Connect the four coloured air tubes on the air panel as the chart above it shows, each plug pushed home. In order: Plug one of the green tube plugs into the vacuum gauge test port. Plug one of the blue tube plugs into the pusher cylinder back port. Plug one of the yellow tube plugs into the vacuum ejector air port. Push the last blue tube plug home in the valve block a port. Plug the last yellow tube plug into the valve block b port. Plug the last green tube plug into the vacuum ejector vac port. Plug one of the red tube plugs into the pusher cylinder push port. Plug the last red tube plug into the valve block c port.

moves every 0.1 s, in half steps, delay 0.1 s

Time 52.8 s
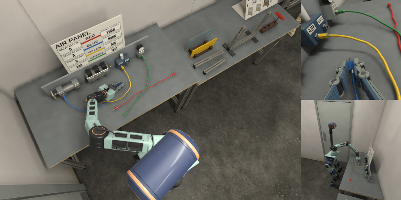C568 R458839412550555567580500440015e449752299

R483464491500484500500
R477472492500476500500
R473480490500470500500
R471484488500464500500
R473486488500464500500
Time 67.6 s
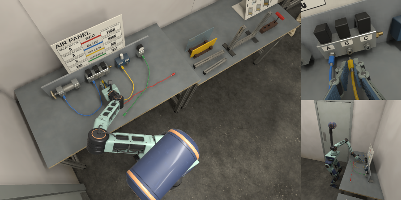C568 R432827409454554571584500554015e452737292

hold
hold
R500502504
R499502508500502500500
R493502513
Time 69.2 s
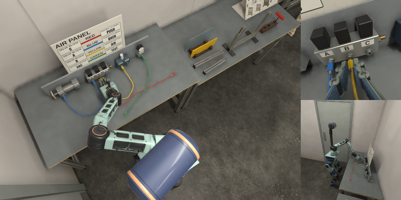C568 R429827414455554571585500553015e452737296

R486498523
R486498523
R489498519
hold
hold
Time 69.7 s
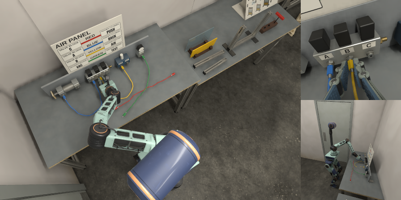C568 R428827416456555571585500553015e452736299

R493498511
R498498504
R500498500
R502498498
hold
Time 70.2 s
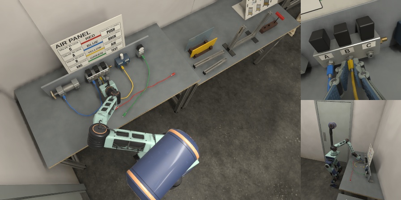C568 R428827416455554571585500553015e452737298

hold
R502498498500500500519
hold
hold
hold
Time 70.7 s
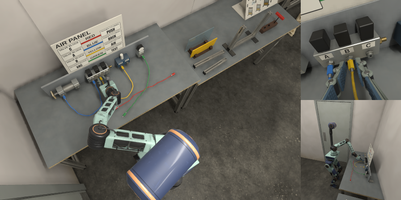C568 R428827415455554571585500553031e452737297

hold
hold
R506488494500496500500
R513468481500490500500
R522450468500480500500
R527444460500472500500
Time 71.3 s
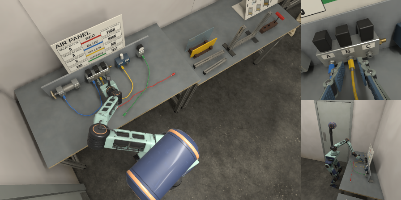C568 R429824414453554570583500556034e453734297

R531452462498466500503
R534466466498462500500
R534476468498460500500
R534480468498462500500
R532480470498462500500
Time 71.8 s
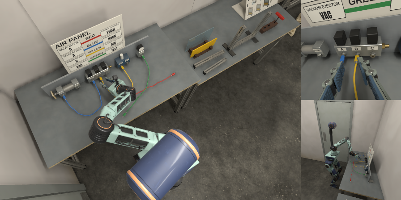C568 R438813403434554552562500579037e457723303

R532482470498460498500
R534484472498460498500
R534486470498462500500
R534488470498462500500
R532492472498462498500
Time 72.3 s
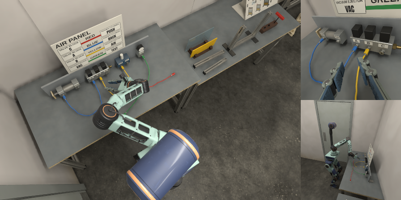C568 R447808395421556526531500595037e461721317

R534496472498462498500
R534500472498462500500e526502560
R534504472498462500500e538484561
R534506470500460500500e546474559
R534508470500460498500e548476555
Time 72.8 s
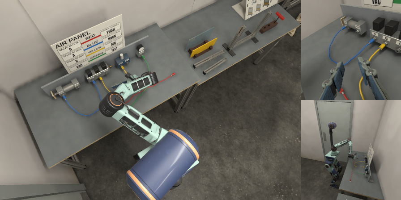C568 R456807387418557497496500600037e468721332

R534512470500462498500e546480549
R534516472500464498500e543484545
R534520472500462498500e543488543
R534522470500462498500e543490539
R536522469500462498500e541492535
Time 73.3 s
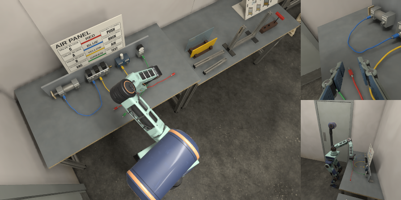C568 R465811378425558468461500592037e480716345

R536522469500462498500e536494532
R534524472502462500500e536496530
R528530472502464500500e530502528
R522542472502464498500e516514525
R512548475500470498500e514520525
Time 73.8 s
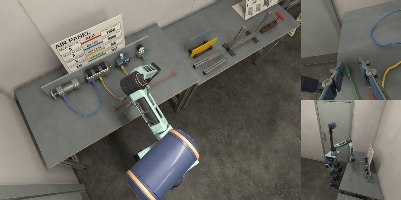C568 R474819370441559445431499572037e490715354

R501550480500476500500e520518527
R497538488500484500500e518514521
R498518494e509504509
hold
R502498500502500500500
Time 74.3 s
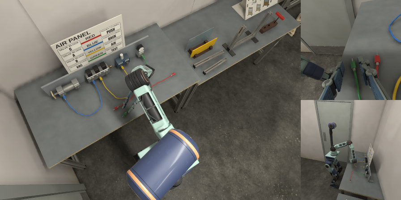C568 R475829366454559434418500558037e494719360

hold
R500500500
R496508494
R487520487500502500500
R483532483500502500490e505510508
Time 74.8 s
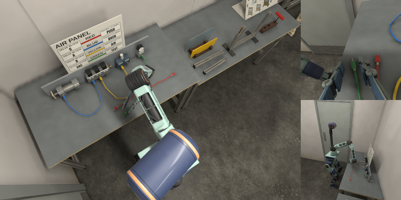C568 R475830365454560435418500558037e494719360

R485538481500502500500e511510513
R489534483e511510513
R489528487500502500500e509510511
R494520494e507508510
R498512498e504504506
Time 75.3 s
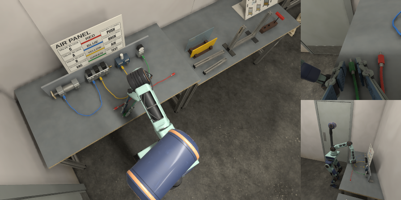C568 R471839361453560435419500559027e496722363

R500508500
hold
hold
R500502500500500500473
hold
hold
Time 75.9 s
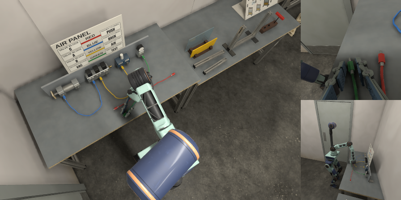C568 R471840360452559435419500559027e496723364

hold
hold
hold
hold
hold
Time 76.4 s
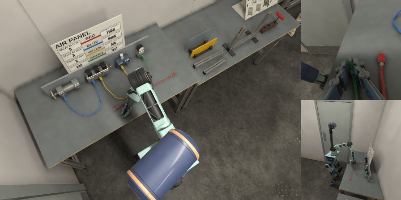C568 R470840360452559435419500559015e496723364

R500482500500506498500
R500462504500512498500
R501448512502520500500
R502448522500526500500
R504458534498530500500
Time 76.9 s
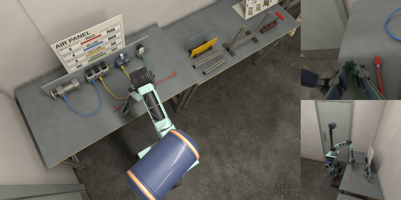C568 R471832362446560442427500568015e499716361

R507472544498532500500
R506480552500536502500
R506482554500536502500
R508484552500536500500
R508484552500534500500
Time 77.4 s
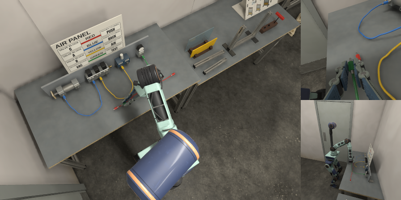C568 R473825375429559462453500588015e507709360

R506486552500534500500e512486493
R508488554500536500500
R506488552502536500500
R508488552502536500500
R508490554500536498500
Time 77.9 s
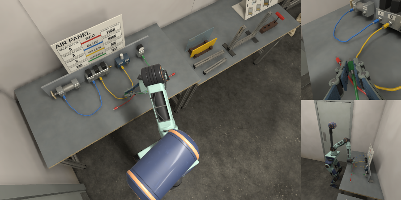C568 R475821389421559488484500599015e512705359

R508494554500536500500
R508494554500536500500
R508496552500536500500
R506496552500536500500
R508498552502536500500
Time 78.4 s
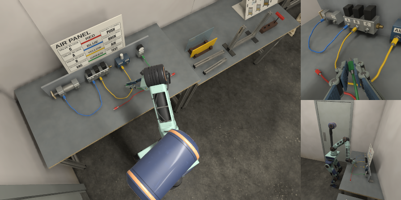C568 R477819404421559515518500598015e514701357

R508500552502536498500
R508500554500536498500
R510502553500536500500
R510502553502536500500
R510504551502536498500
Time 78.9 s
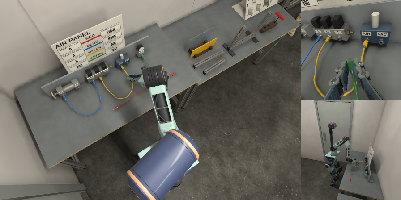C568 R480819419430559540550500586015e513700355

R508502552500536498500
R506506554500536500500
R502510554500534500500
R498518550502532500500
R491524545502528500500
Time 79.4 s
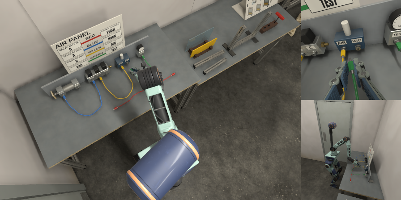C568 R481821433447559560575501566015e508701354

R487526537500522498500
R486524527500516498500
R491514513
hold
hold
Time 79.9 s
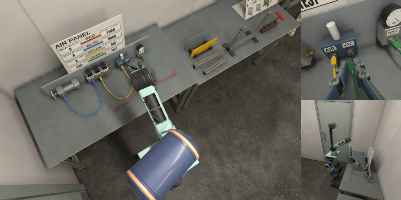C568 R478827440457559568584500554015e500707355

hold
R500502504
R503504508498500498500
R503504508
R500502506498498500500
R495500508
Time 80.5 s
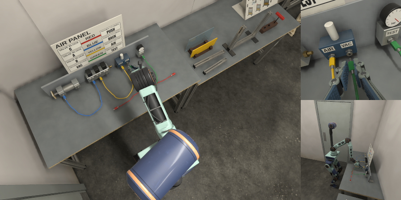C568 R479827442457560567584500554015e500708355

R491500515
R491502515
R493502511
R495500508
R495498508
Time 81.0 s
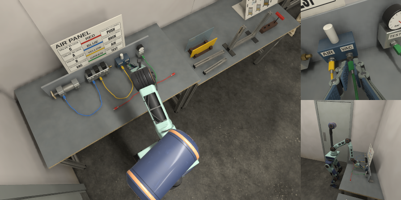C568 R477828445456561566584500555015e501709357

hold
R496500504
hold
hold
R493498511
R489498517
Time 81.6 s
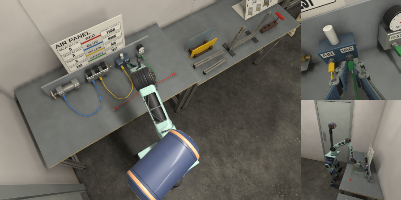C568 R476827446457561566584500554015e500709357

R487498521
R485498521
R484498523
R487498519
R487496517
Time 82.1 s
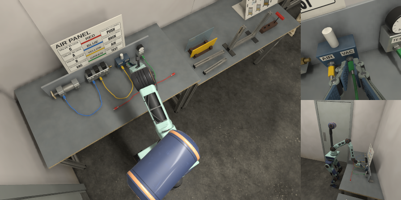C568 R475828448457562566584500554015e500710357

R489496517504500502500
R493496511
R498496502
R500496498
R502496496
hold
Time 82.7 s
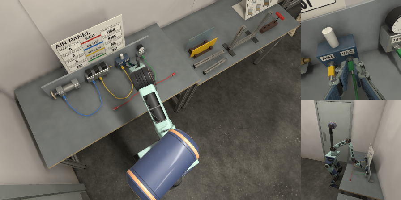C568 R475828448457561566584500554015e500710357

hold
R502496496500500500519
hold
hold
hold
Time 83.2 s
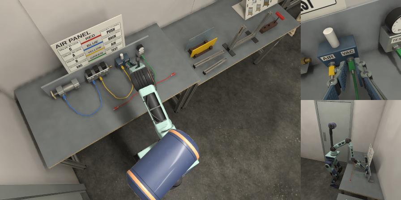C568 R475827447457561567584500554027e500709357

hold
hold
R504488494500496500500
R511468479500490500500
R513454463500480500500
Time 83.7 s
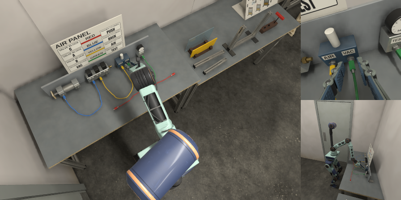C568 R476825446456561566583500556034e500709356

R510456445500470500500
R502468438500464502503
R493486432500462502500
R487498435500462502500
R486504437500462502500
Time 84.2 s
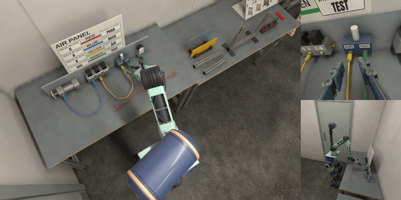C568 R477817431439560551564499577037e510699353

R485504435500460502500
R487504435498462502500
R487504435498462502500
R487504435500462502500
R487504435500460502500
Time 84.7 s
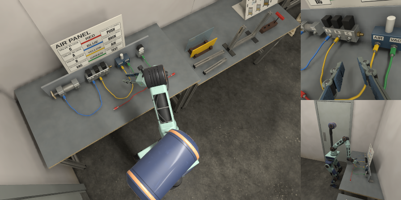C568 R473818413424559527533500594037e514699355

R486504437500460502500
R486504437498462500500
R488504437498462500500
R488504437500462502500
R488504437500462502500
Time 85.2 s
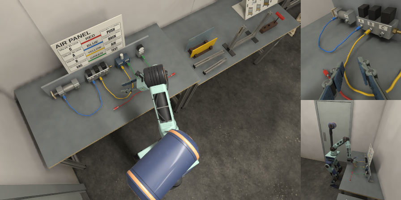C568 R469819395419559498497500600037e514701357

R488504437498464502500
R488504437498462502500
R488512443500462502500
R484526449500464502500
R483538459498470500500
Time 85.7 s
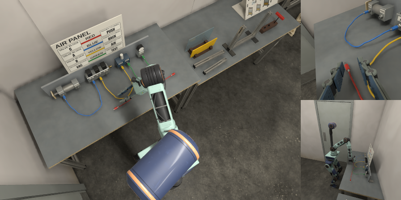C568 R465821379424557470463499593037e511704358

R486544477498476500500
R491536487500484500500
hold
R498502500
R500500502500500500500
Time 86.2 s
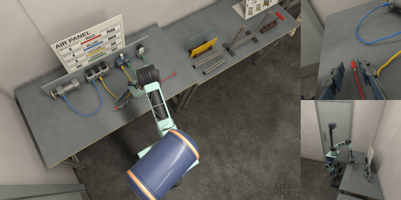C568 R463829374430557458449500586037e506713362

hold
hold
R490514495500496500500
R479530489500494500490
R475538488500494500500
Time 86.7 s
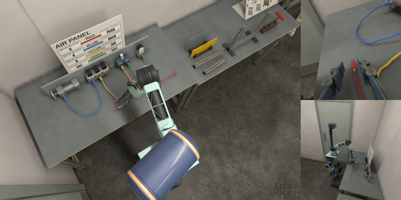C568 R461831373430557456447500585037e506714363

R477536490500494500500
R481532489e478526506
R487526493
R496518496502500500500
R500512500
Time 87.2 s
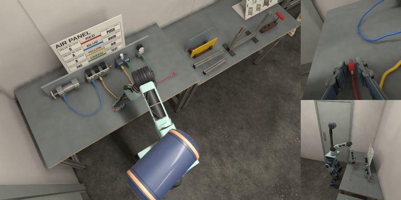C568 R456840371432557454444500583027e501721365

hold
hold
R500504500500500498490
R500504500500500498490
R500504500500500498490
R502504498500500498479
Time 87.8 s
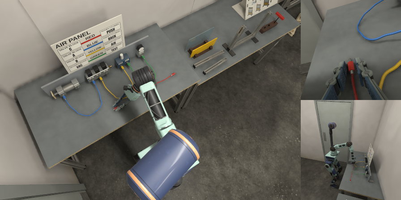C568 R456840371432557454444500583021e501722366

hold
hold
hold
hold
hold
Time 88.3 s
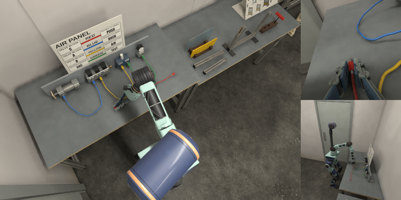C568 R456840371432557454444500583015e501722366

hold
hold
hold
R493488492500502500500
R483470487500504500500
R467462484500514500500
